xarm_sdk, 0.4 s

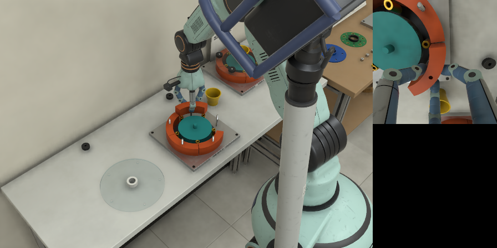R 433 -120 903, -5 3 -100, 70 -71 -6, 24, tips 0 -24 146, 16 9 145, -16 9 145. Base. Camera -211 755 1932, 42 -55 -72, -79 -61 1
arm.set_servo_cartesian([433.4, -119.6, 903.3, -176.8, 0.6, 44.6])
arm.set_gripper_position(142)
arm.move_thumb(0.0, -23.5, 146.4)
arm.move_index(15.7, 8.6, 144.9)
arm.move_middle(-15.5, 9.1, 145.2)
base.move(0.0, 0.0, 0.0)

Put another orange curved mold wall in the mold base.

arm.set_servo_cartesian([433.3, -119.6, 892.3, -176.8, 0.5, 44.6])
arm.set_gripper_position(52)
arm.move_thumb(0.0, -10.9, 141.1)
arm.move_index(12.8, 1.0, 142.4)
arm.move_middle(-11.6, 0.3, 142.0)
base.move(0.0, -0.1, 0.0)
